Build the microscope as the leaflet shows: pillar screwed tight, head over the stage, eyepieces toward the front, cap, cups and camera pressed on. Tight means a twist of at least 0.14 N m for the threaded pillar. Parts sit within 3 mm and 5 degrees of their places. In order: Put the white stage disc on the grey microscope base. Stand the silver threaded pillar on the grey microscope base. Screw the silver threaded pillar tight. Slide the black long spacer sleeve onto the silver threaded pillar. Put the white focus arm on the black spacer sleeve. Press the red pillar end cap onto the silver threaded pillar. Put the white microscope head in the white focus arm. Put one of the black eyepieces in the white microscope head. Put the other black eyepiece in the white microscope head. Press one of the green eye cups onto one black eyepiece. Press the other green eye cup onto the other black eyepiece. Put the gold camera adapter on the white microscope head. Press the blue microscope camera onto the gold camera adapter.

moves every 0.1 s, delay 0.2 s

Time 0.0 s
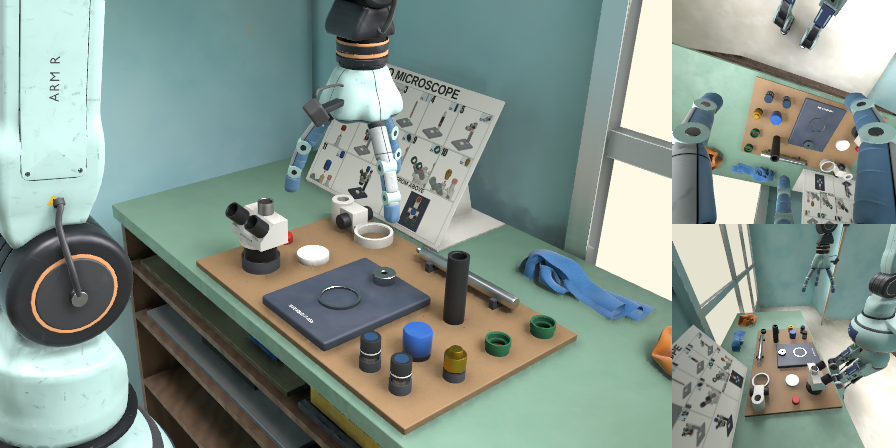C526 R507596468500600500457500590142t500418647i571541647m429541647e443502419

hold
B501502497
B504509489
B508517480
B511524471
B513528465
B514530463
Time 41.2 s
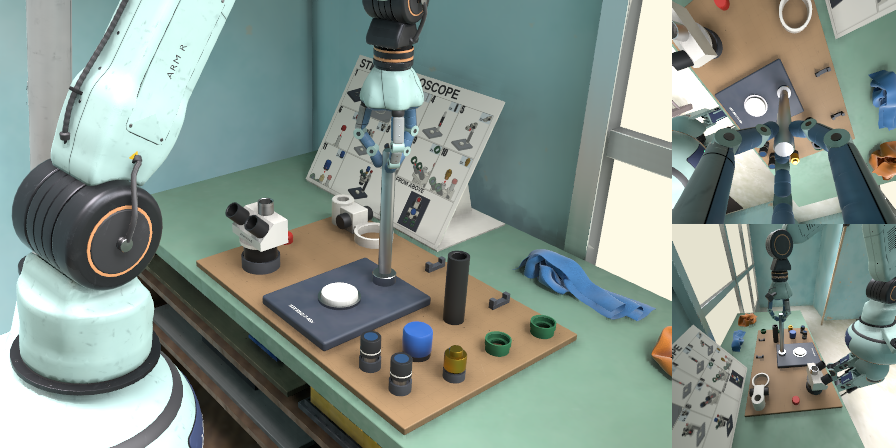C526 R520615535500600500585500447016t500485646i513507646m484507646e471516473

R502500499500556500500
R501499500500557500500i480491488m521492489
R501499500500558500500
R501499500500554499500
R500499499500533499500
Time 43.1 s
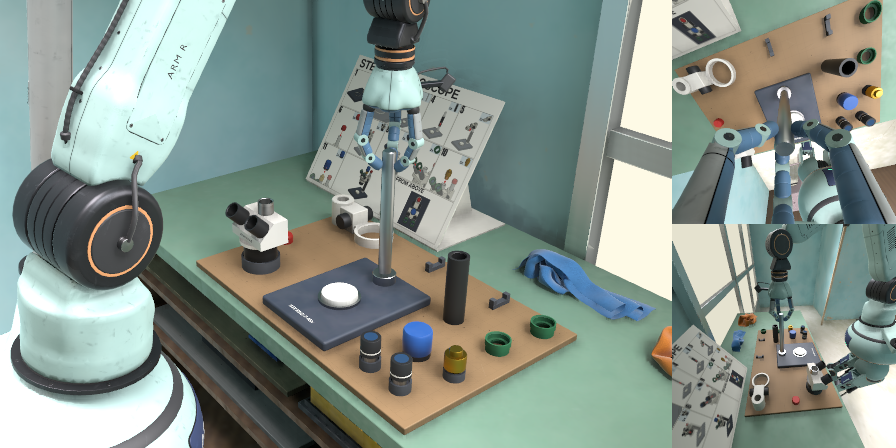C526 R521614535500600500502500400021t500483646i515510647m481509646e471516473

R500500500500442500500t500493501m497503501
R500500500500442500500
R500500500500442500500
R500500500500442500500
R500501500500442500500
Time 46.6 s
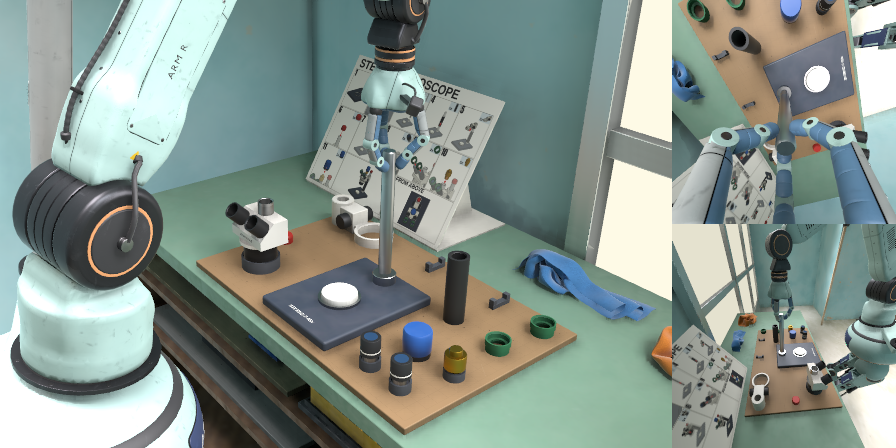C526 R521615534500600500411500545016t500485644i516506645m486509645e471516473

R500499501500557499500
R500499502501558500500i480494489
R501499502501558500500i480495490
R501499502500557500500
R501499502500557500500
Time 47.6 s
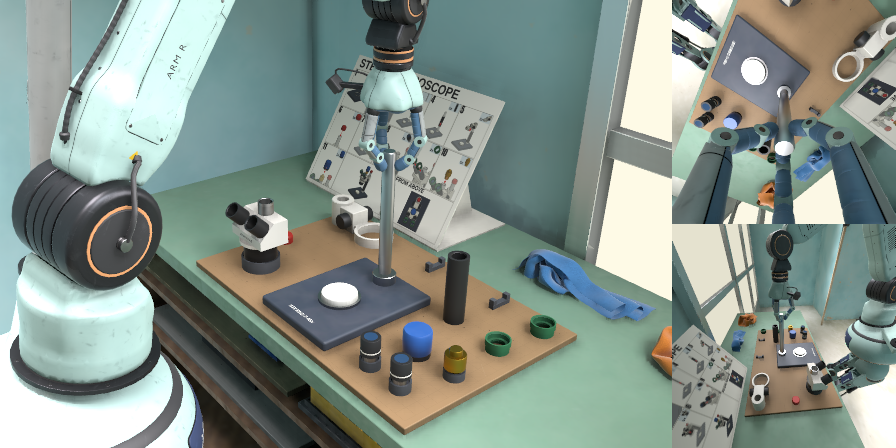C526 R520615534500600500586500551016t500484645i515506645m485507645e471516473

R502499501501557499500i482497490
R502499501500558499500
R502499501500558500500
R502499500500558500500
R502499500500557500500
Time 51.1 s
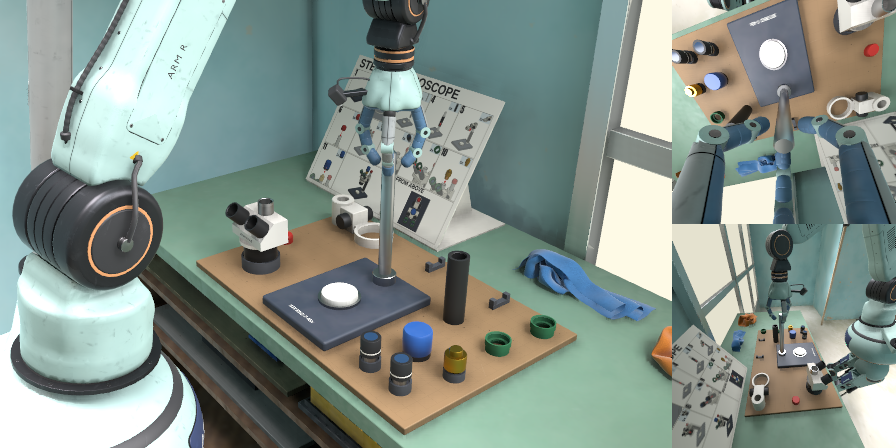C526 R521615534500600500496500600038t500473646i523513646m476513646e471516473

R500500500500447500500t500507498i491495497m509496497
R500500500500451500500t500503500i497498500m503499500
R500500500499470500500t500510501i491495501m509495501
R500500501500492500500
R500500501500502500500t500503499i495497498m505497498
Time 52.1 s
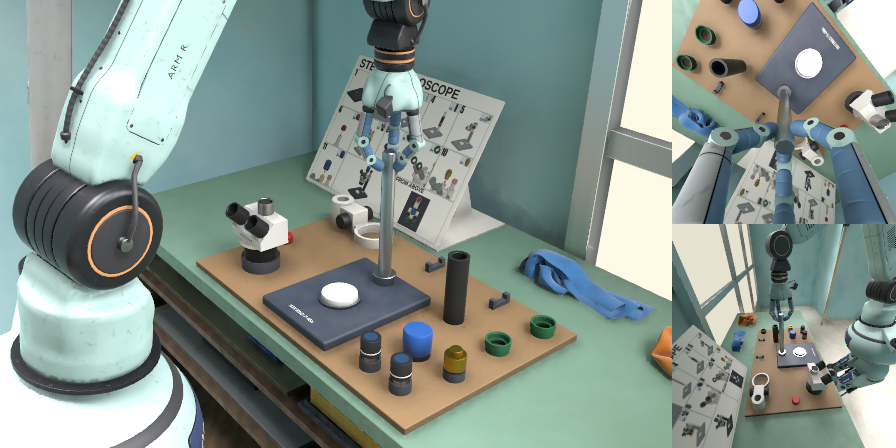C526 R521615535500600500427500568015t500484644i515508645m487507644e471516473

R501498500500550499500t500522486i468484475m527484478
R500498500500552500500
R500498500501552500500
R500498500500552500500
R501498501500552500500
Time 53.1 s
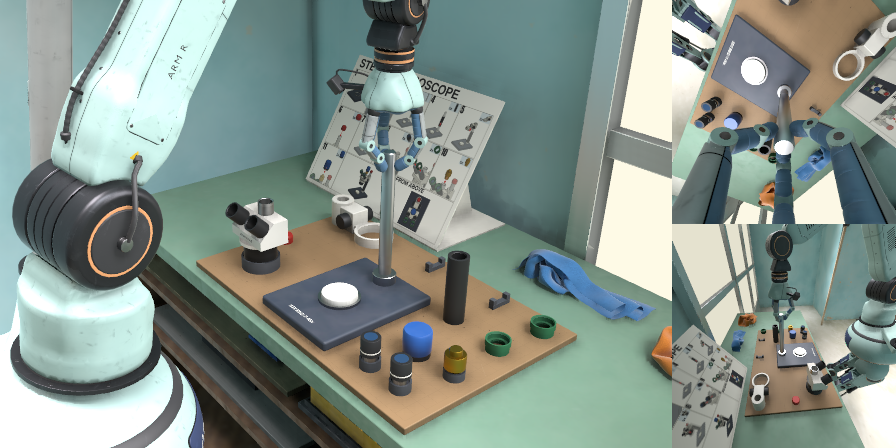C526 R521615534500600499586500551015t500484644i515507645m487507644e471516473

R501498501500547500500
R501498501500542500500
R501498501500537499500
R501498501500534499500
R501498501500531500500
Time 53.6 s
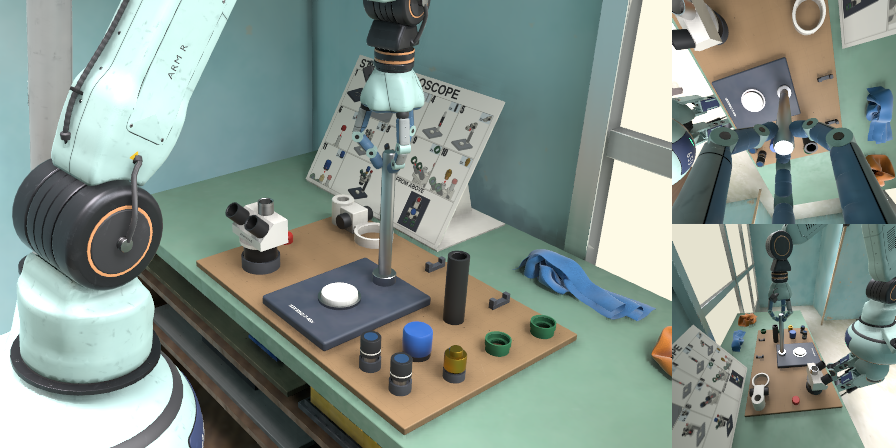C526 R521615534500600500596500471015t500484644i515507645m487507644e471516473

R501498501501526500500
R502498501501516500500
Ri467486475m525483479
R502498502
hold
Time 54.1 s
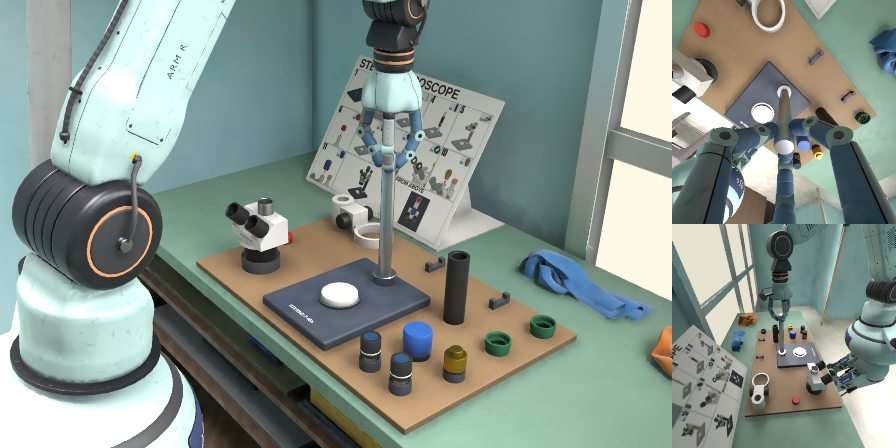C526 R520615534500600500578500438015t500484644i516505645m489508644e471516473

R502498502500503499500i466488475m524482480
R502498502500514499500
R502498502500524500500
R502498502500518500500
hold
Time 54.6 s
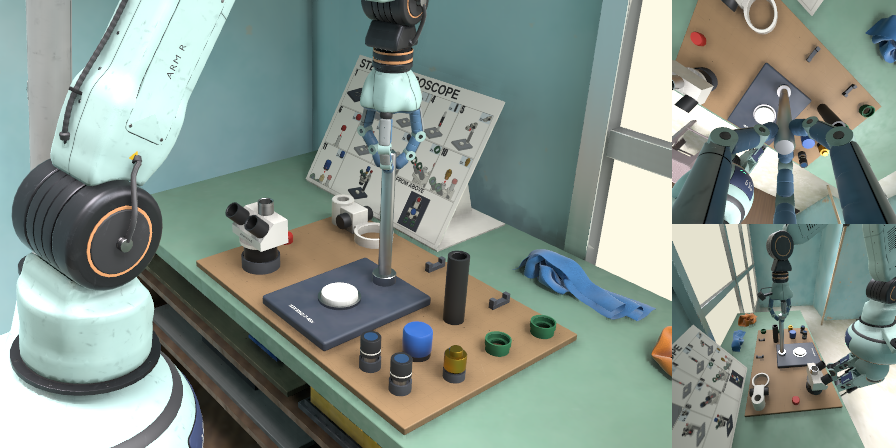C526 R520615534500600500565500424015t500484644i516506645m489509644e471516473

R503498501500502500500t501522487m523480480
Rt501522487i465489475
Rt501517491i472491483m519485486
R502498501501500499500t500506497i490497495m507494496
R502497501t500499500i501500500m499500500
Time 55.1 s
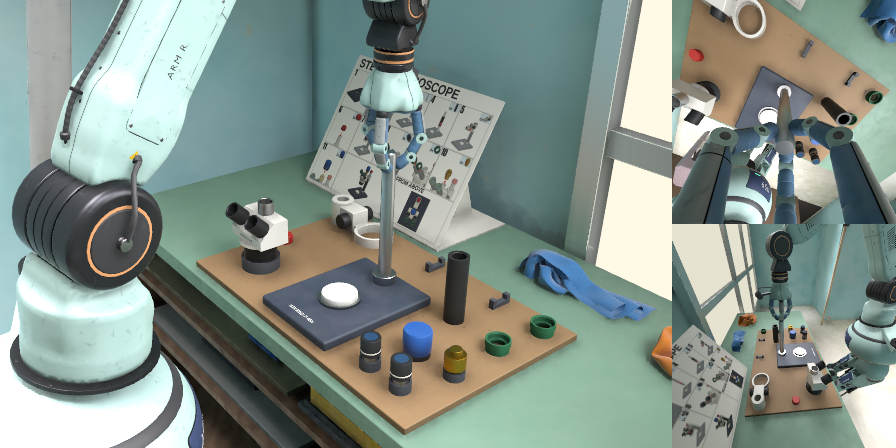C526 R520615534499600499560500420015t500484644i516505645m489510644e471516473

Rt500497500i503502500m498501500
R502496500t500496500i505503500m497502499
R501491500t500490501i508506501m491504500
R500485500t500490501i507506501m489504501
R499479500t500494501i504505501m492503501
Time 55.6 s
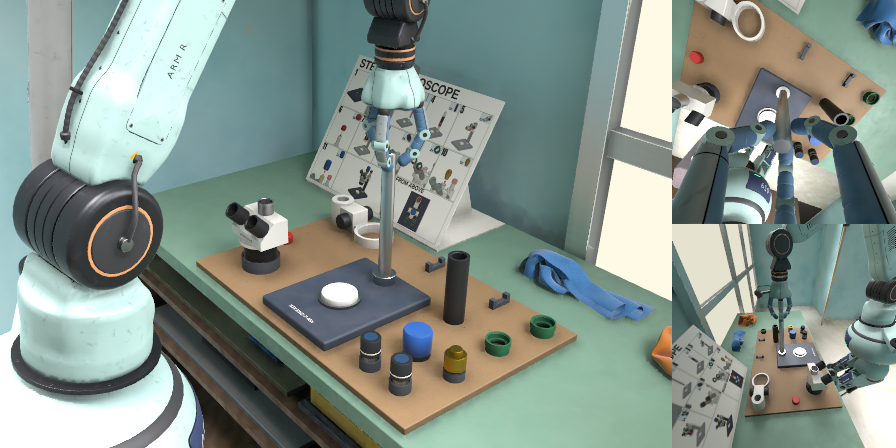C526 R521613534500600500560500420028t500478645i521509645m483512645e471515473

R499477500t500498501m497501501
R500485501i501502501m499500501
hold
hold
hold
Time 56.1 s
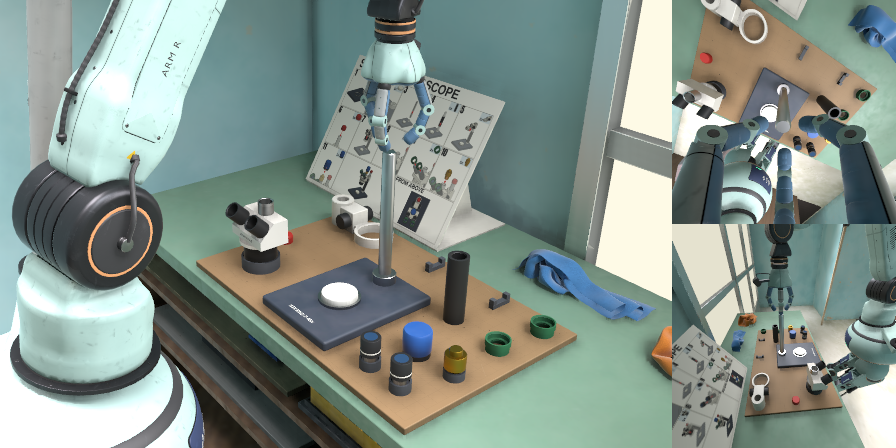C526 R521605535500600500560500420042t500471647i525514647m475515647e469514471

hold
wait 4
R509494492t500499500m499500500
R519490483t500498500i502501500m498500500
R529496476
R535507472t500497500i503502500m498501500
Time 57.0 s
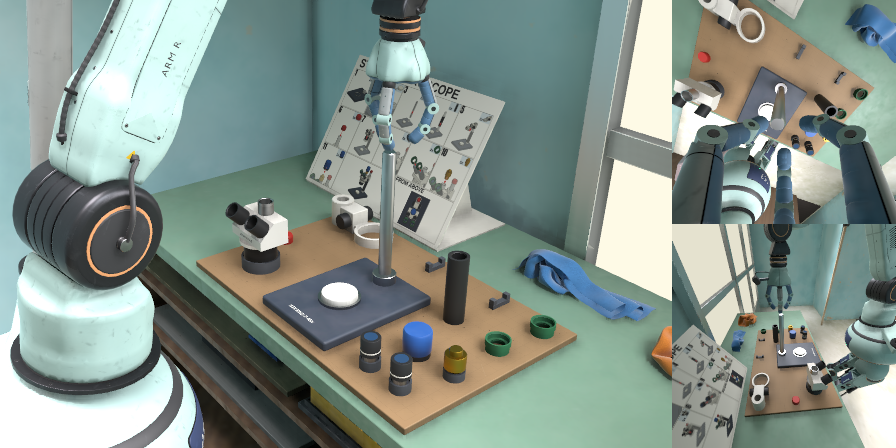C526 R525602531500600500560500420043t500470647i525514647m474515647e469513469

R533523473t500498500
R526536478t500498500i502502500m498502500
R520544483
R516547486t500498500i502501500m498501500
R514548488
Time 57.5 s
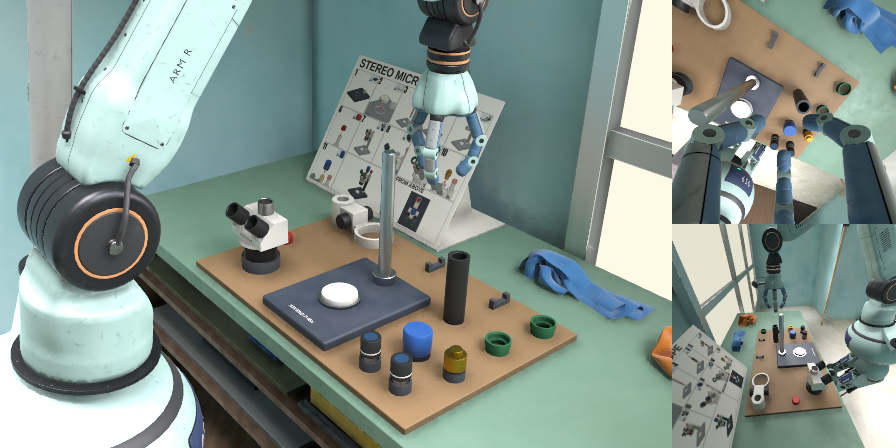C526 R540616518500600500560500420050t500467647i529517647m472517647e479518469

R513546488t500498500
R511535491m499501500
R508524493
R503512496
hold
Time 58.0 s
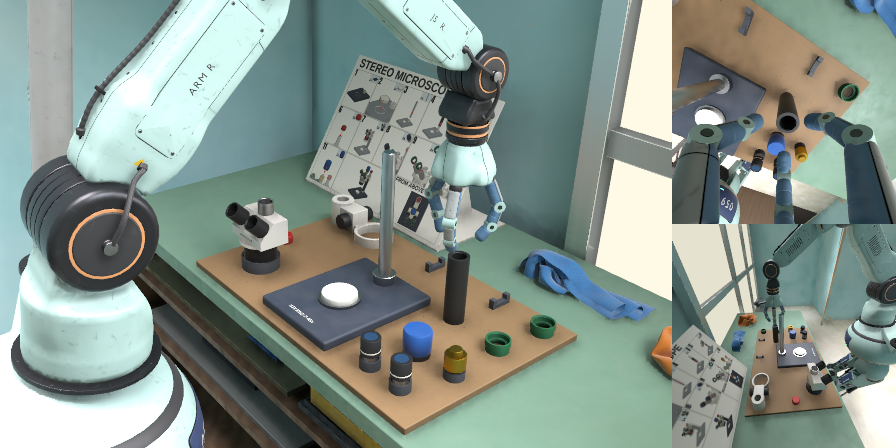C526 R547637513500600500560500420054t500465647i530517647m470517647e488526471

R500500500
hold
hold
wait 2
R500507500
R500514500
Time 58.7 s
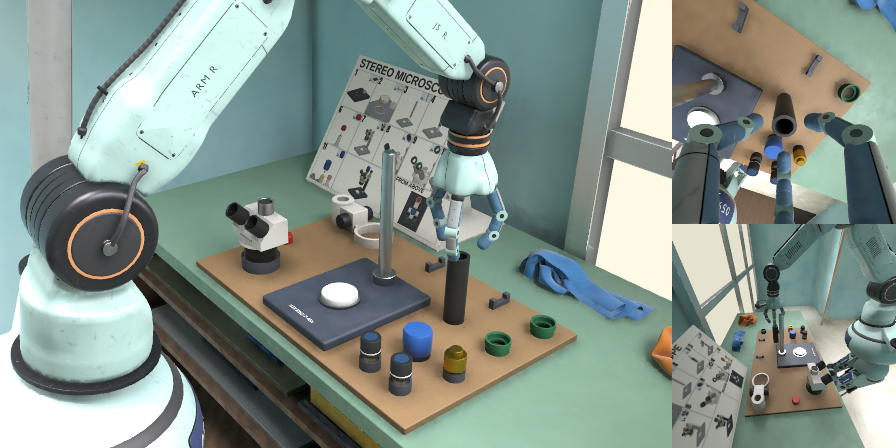C526 R547638512500600500560500420054t500465647i530517647m470518647e488526471

R500516499
R501514500t500505500i496498500m504497500
R501511500t500504499i494497498m505497498
R500507500t500504500i495497500m504497500
R500504500t500509500i493496500m507496500
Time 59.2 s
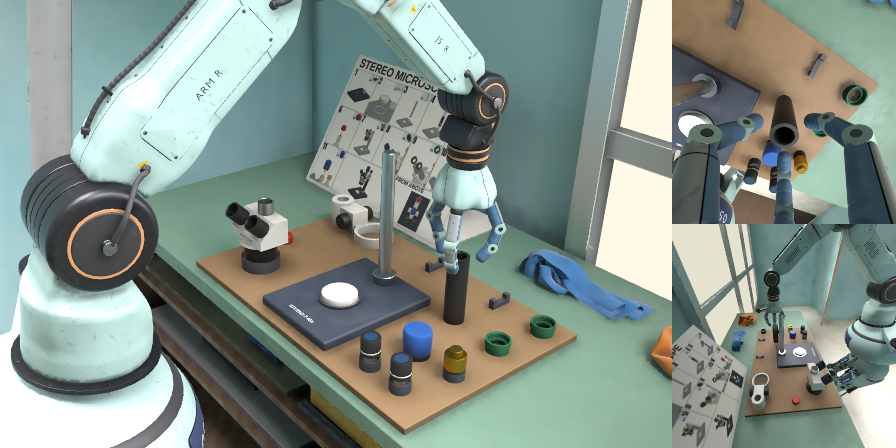C526 R547645512500600500560500420049t500467647i528516647m472516647e491529473

Rt500504499i495497499m505497499
Rt500503500i496498500m503498500
Rt500504500i496498500m504498500
Rt500503501
Rt500504500i500499500m504498500
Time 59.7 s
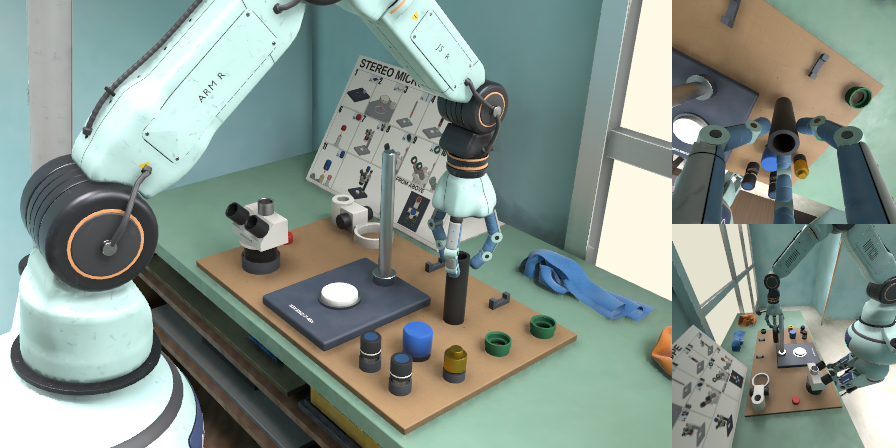C526 R547647512500600500560500420034t500474646i521512646m478512646e491529473

R500501500t500503499i494496498m505497498
Rt500508496i488493494m511494494
R500499501t500512494i483490491m516491491
R500496501m515491492
R500490500
R500485500i484492492m514491493
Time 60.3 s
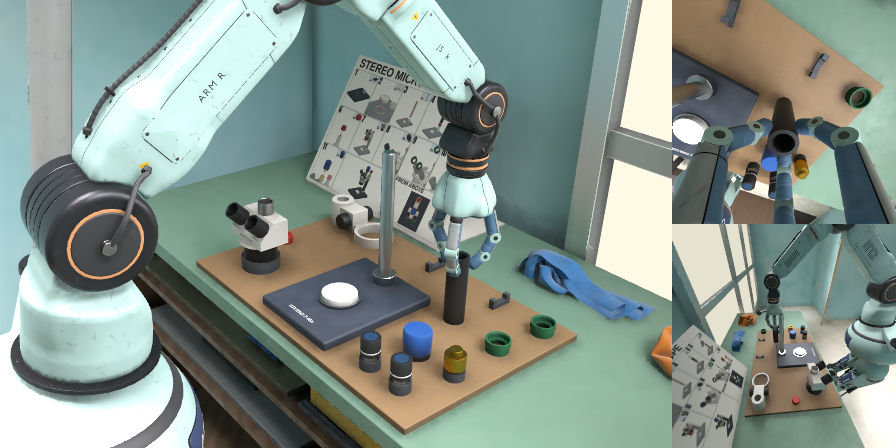C526 R547646512500600500560500420028t500477646i519510646m481511646e491529473

R501480500
R501480500
R501483500
R500489500
R501494500
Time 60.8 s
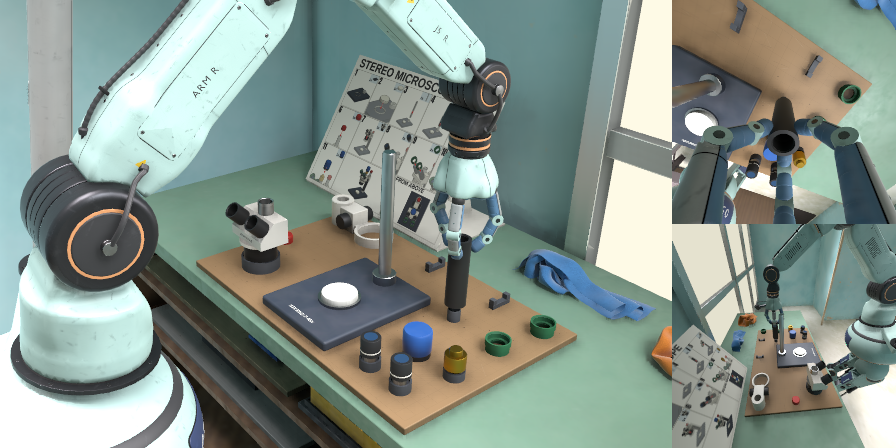C526 R547638512501600500560500420028t500477646i519511646m481511646e488525471

hold
hold
hold
R495487503
R490473507
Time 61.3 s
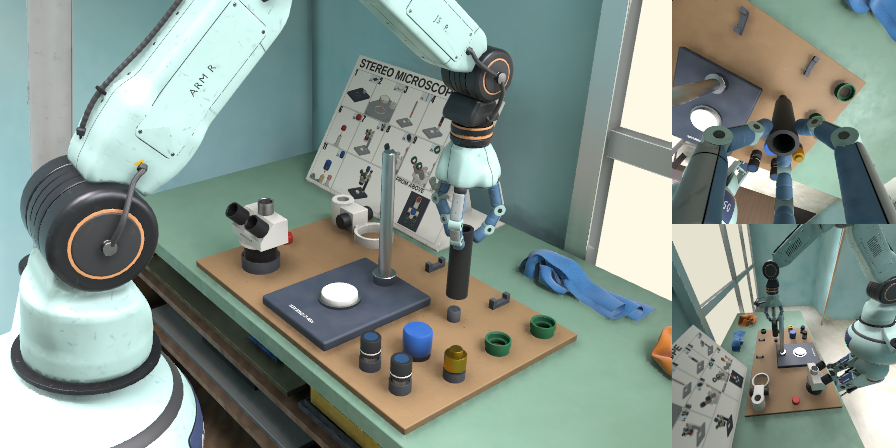C526 R548635512500600500560500420028t500477646i519511646m481511646e488525471

R485459510
R483452513
R483450515
R483450516m513490493
R483450515
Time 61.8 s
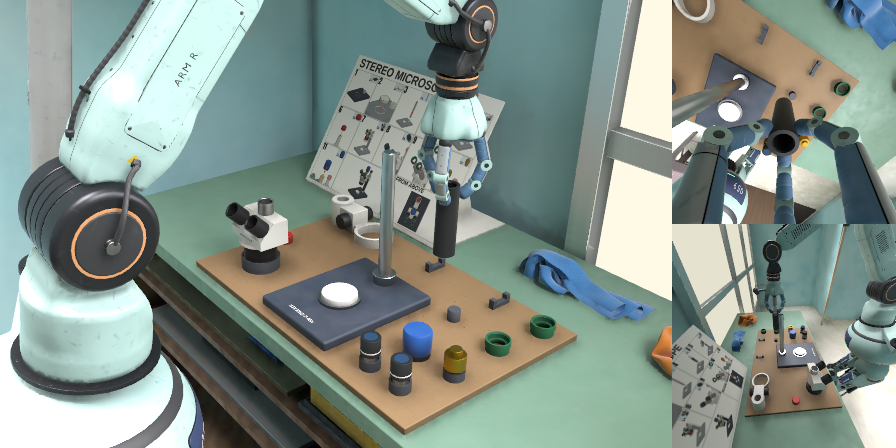C526 R540614518501600500560500420028t500477646i519511646m481511646e477517468

R483452514
R482452516
R481454518
R476462521
R473473523
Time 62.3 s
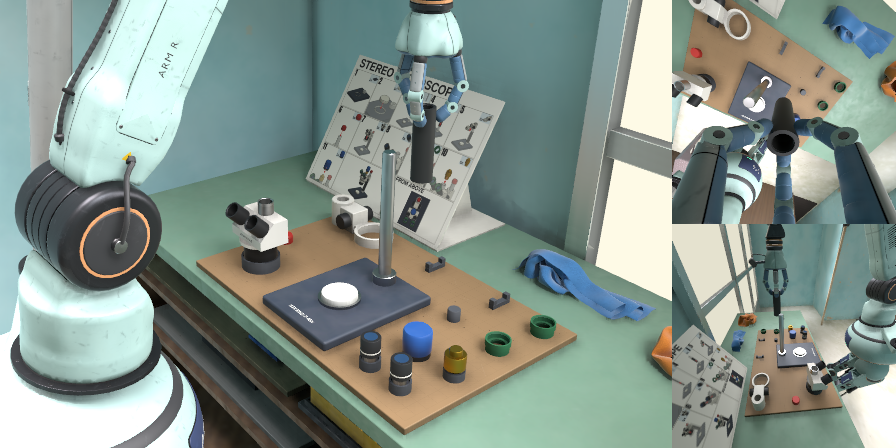C526 R530587527501600500560500420028t500477646i518511646m480511646e469512466

R478492518
R486508511
R494510504
hold
R500500500
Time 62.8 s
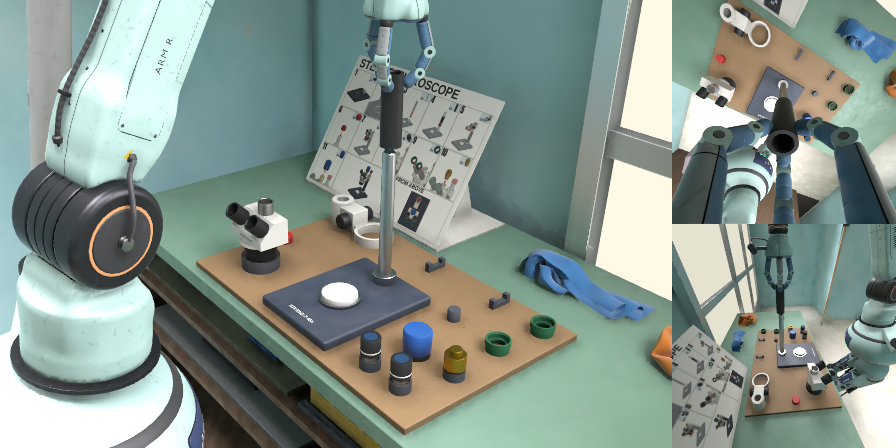C526 R521583535501600500560500420028t500477646i518511646m480511646e466511468

hold
hold
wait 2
R500500498501500501500
R501500497
R501501497
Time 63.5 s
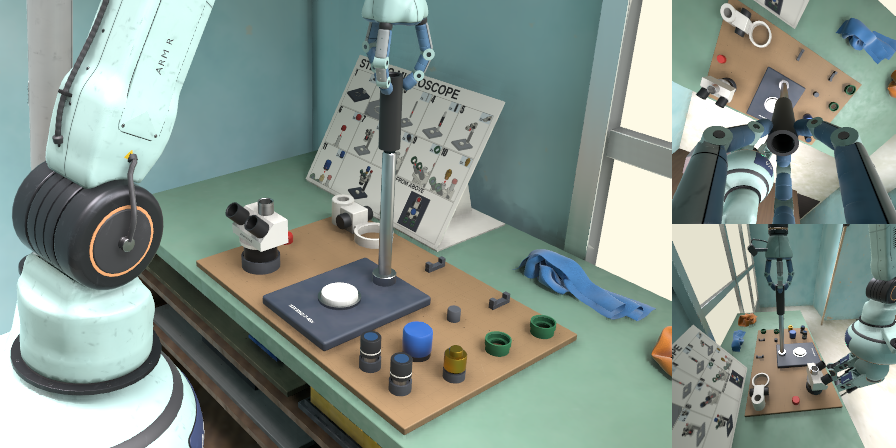C526 R520583535500600501560501420028t500477646i518511646m480511646e466511468

R501503498t500512495i486491493
R500504499
R500506500
R500511500
R500517500
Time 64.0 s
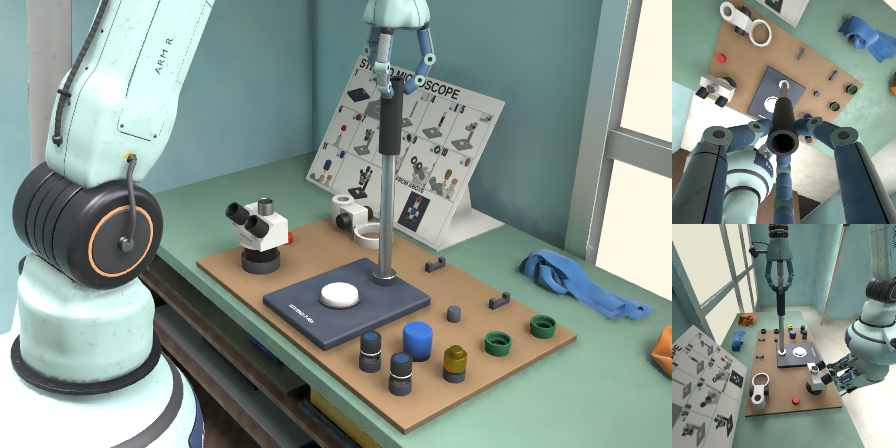C526 R521585534499600501560501420028t500477646i518510646m481511646e466511467

R500522500496500497500
R499526501492500494500
R498530502488500491500
R498533502485500488500
R497535502484500487500
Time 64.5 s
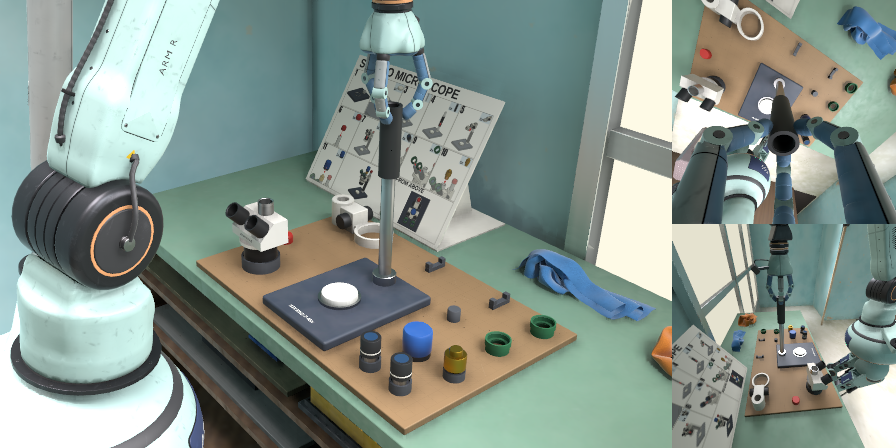C526 R521598534507599491560488421028t500477645i519510646m480511646e467513472

R497536502483500487500i484491492m514491493
R498538502483500486500
R499540502483500486500t500508497i482490490
R499539502483500487500t500507498
R499538501484500488500m516489491
